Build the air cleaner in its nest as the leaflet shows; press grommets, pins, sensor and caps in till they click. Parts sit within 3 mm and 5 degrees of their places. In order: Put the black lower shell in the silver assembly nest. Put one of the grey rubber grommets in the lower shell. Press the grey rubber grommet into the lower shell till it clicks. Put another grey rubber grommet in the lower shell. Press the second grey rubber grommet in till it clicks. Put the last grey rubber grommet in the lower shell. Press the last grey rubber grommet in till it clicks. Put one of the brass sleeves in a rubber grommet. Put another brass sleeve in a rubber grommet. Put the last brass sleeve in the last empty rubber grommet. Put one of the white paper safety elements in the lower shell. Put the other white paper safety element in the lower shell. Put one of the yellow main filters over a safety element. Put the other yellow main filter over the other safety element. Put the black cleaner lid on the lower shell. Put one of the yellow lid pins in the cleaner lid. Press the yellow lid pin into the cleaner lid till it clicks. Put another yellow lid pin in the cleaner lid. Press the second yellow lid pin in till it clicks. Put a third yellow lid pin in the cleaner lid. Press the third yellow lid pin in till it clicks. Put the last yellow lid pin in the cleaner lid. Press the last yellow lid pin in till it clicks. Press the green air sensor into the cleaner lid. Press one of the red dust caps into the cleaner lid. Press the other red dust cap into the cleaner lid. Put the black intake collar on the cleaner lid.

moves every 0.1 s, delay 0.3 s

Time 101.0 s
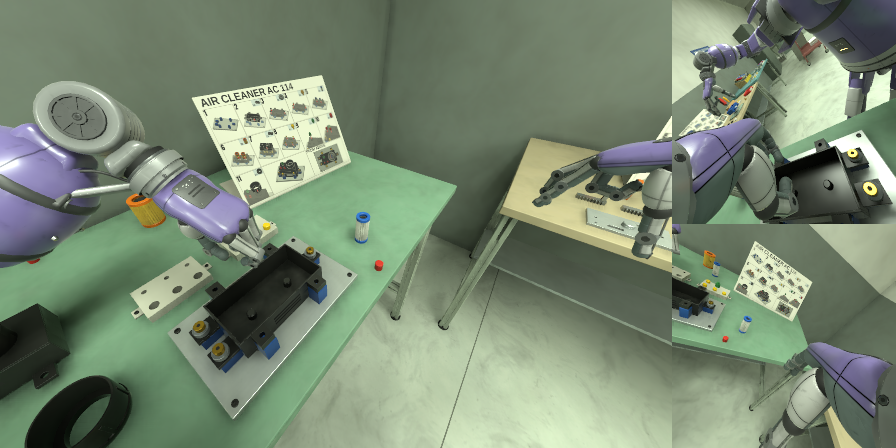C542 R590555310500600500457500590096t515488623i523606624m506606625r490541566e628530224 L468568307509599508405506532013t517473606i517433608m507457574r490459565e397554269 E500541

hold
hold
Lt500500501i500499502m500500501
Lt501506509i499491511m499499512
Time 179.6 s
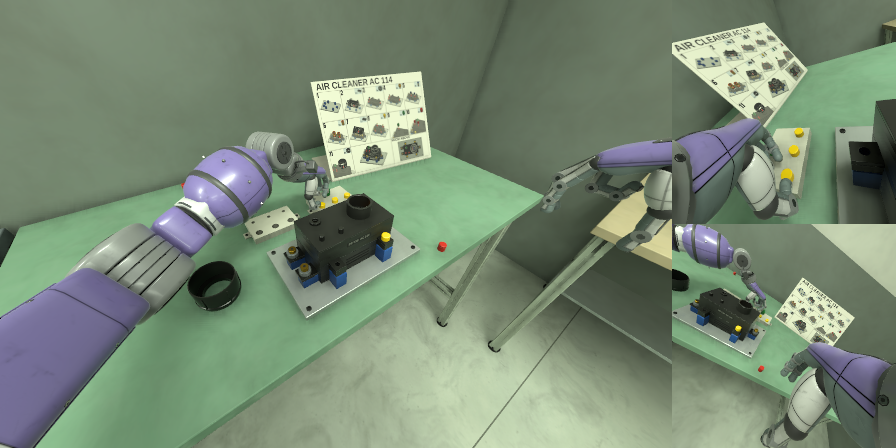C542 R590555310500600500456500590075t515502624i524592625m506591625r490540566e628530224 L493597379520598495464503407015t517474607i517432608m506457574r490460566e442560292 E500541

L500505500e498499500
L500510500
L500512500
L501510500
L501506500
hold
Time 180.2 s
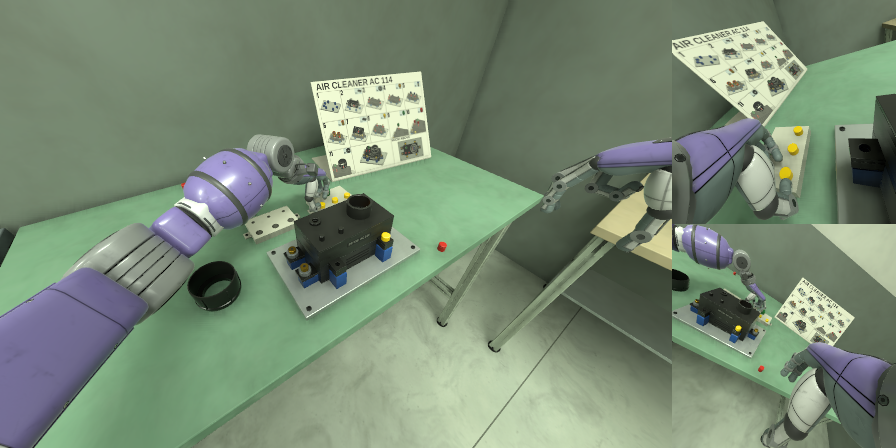C542 R590555310500600500456500590075t515502624i524592625m506591625r490540566e628530224 L493600379520598495464503407015t517474607i517432608m506457574r490460566e442561292 E500541

hold
Lt501498500i500503500
Lt501496500i501505500
hold
Li500505500
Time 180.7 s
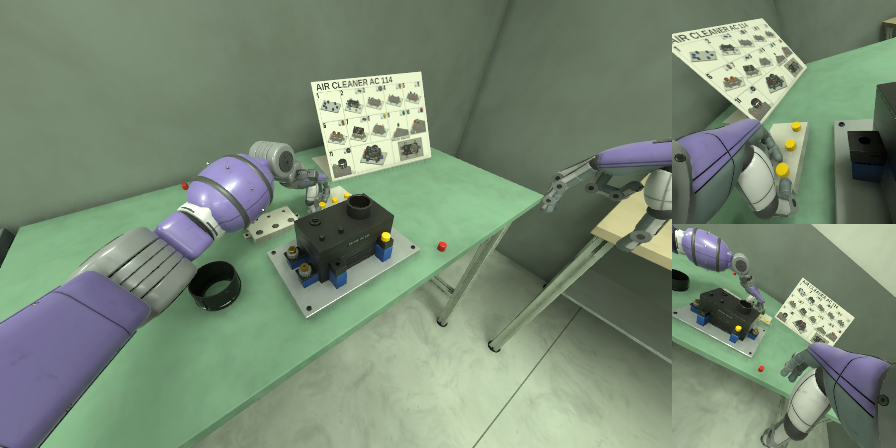C542 R590555310500600500456500590075t515502624i524592625m506591625r490540566e628530224 L493601379520598496464503407014t517474606i517432608m506457574r490460566e442561292 E500541

Lt500498500i500505500
Lt500498500i500505500
Lt500497501i501505500
Lt500501500i500501499
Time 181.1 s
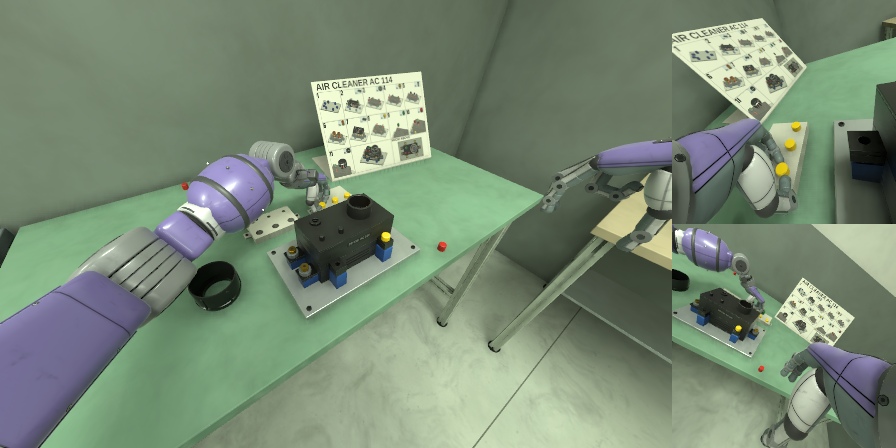C542 R590555310500600500456500590075t515502624i524592625m506591625r490540566e628530224 L493601379520598495464503407007t518470606i518438608m506457574r490460566e442561292 E500541

Lt500498499i500503498m500500498r500500499
Lt501496498i501505497m500500497r500500497
L500500500t500495498m500500497
L500491500t500495498i501507497m500500497r500500497
L500481500t500496498i501506497m500500497r500500497
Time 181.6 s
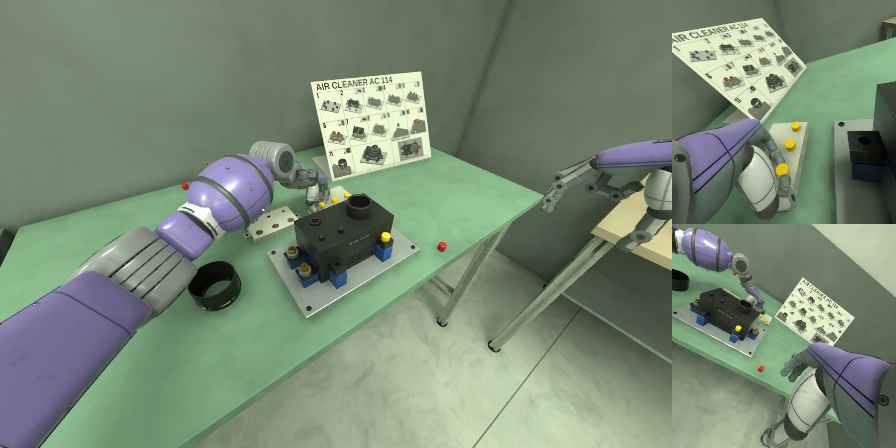C542 R590555310500600500456500590075t515502624i524592625m506591625r490540566e628530224 L493602379520598495464503407005t518469606i518440608m506457572r490460565e442561291 E500541

L500473500501503500500t500498499i501505498m500500497
L499470497500506500500t500499499i501504498m500500497r500500497
L498468490500511500500r500499498
L496467480500515500500m500499498
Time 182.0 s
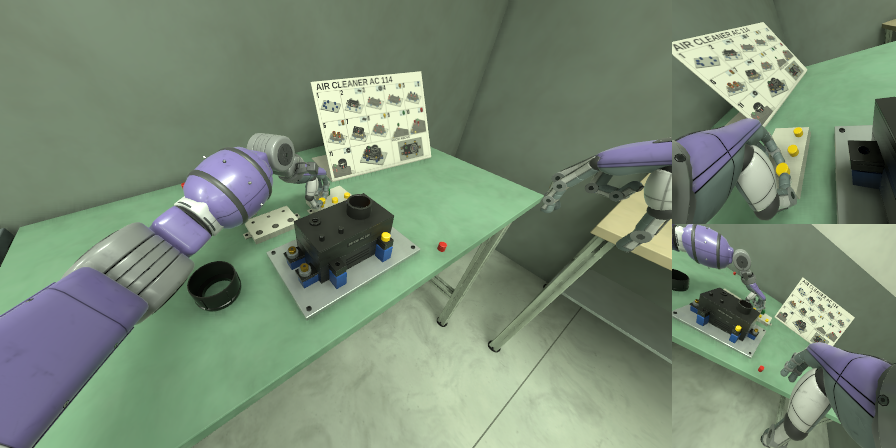C542 R590555310500600500456500590075t515502624i524592625m506591625r490540566e628530224 L493595378519598496463503407005t518468606i518440608m506457569r490460561e441559292 E500541

L493475468499517500500m500499499
L492484459499518500500t500498499i501505498r500499500
L491491455499518500500t500497499m500500499r500499499
L491495456499517500500t500497498i501506497m500500498r500499498e471507486
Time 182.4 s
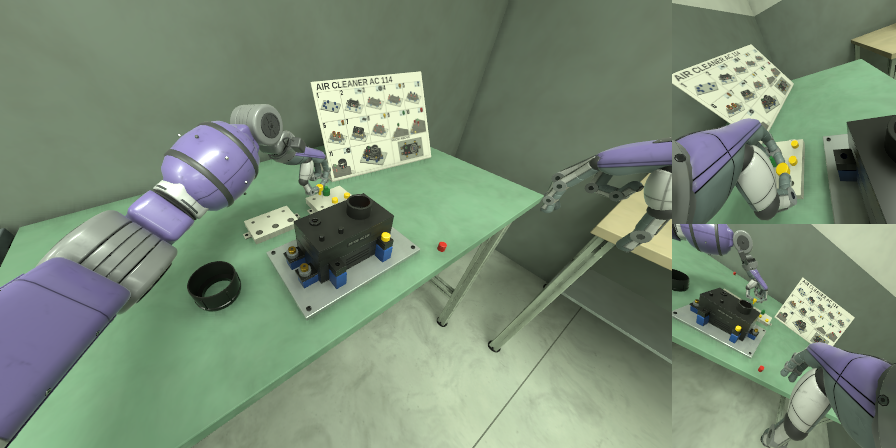C542 R590555310500600500456500590075t515502624i524592625m506591625r490540566e628530224 L491582370518598492445503416005t518468606i518440608m506456566r490459559e435556292 E500541

L492500458499517500500t500496498i501507497m500499498
L493505463499516500500i501507496m500499498r500499498
L496511476499513499500t500496498
L498515489499509499500
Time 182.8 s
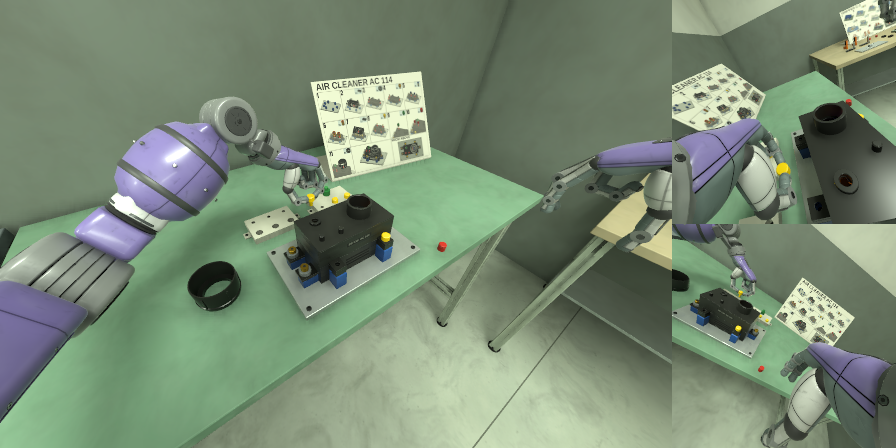C542 R590555310500600500456500590075t515502624i524592625m506591625r490540566e628530224 L488579351515598488426503433005t518468606i518440608m506456564r490457557e422560286 E500541

L500511497t500497498i501506497
L500505500499501500500t499499499i500505498
Li500504498m500501501r500501501
Lm500501502r500501502
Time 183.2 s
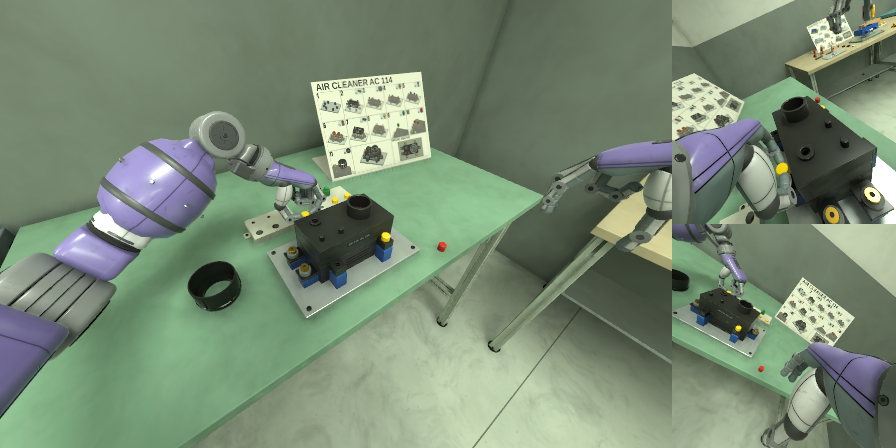C542 R590555310500600500456500590075t515502624i524592625m506591625r490540566e628530224 L486584344514598486417504444005t518468606i518440608m506455563r490457556e420564283 E500541

Li501504498m500501503r500501503
hold
hold
L499500500499500500500
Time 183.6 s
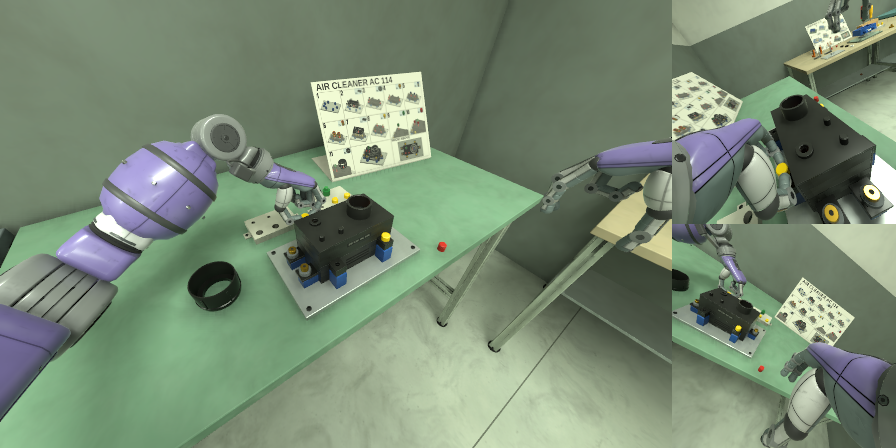C542 R590555310500600500456500590075t515502624i524592625m506591625r490540566e628530224 L486584345514598485417503444005t518468606i518440608m506456565r490458558e420564283 E500541

L498501500498500499500
hold
hold
L500501500
